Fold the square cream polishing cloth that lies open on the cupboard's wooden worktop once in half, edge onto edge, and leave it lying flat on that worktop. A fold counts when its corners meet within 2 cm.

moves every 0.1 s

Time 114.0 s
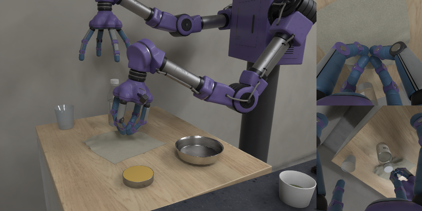C516 R445525538500600500552500414195t500390679i609500679m500609679r391500679 L472583466477597494459485410004t500512676i512500675m500489675r487500675

L502519495502517500500t500491496i488500494m500513494r512500494
L501518497502515500500t500490495i486500492m500514492r514500493
L501516499502512500500t500496498i494500497m500506497r505500498
L500509500502507500500t500503502i502499503m500496503r498499503
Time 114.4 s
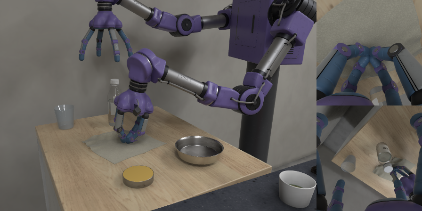C516 R445525538500600500552500414195t500390679i609500679m500609679r391500679 L472590465477597502441488420002t500511677i511501676m500490676r488501676

L500503500t500502501i502499501m500498501r498499501
Lt500502502i502500503m500497502r499500502
L501503500500500500500t500495498i496500498m500506497r506500497
Lt500490494i488500493m500513492r514500492
L500503500t500501501i503500503m501497502r500500501
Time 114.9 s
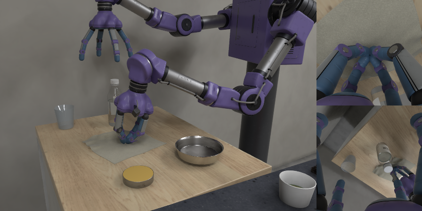C516 R445525538500600500552500414195t500390679i609500679m500609679r391500679 L472590465477597502440488421002t500511677i510500676m500490676r488501677

hold
Li505500504m501495503
Li505500503m501496503
L499503501t500505500i512500504m502490503r495499500
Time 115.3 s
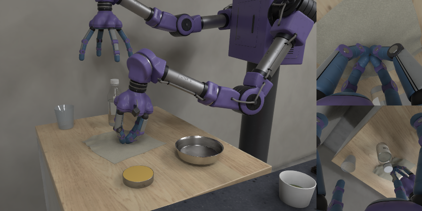C516 R445525539500600500552500414195t500390679i609500679m500609679r391500679 L472589465477597502440488421007t500514679i511500678m499488678r486501679

L493502506498499499500t500516501i527500503m502475502r483499500
L487501512497499499500t500527500i540500501m501460500r472500500
L484500515497500500500t500536500i549500498m500453497r470500500
L483500515498500500500t500533499i563500493m499440493r464500500
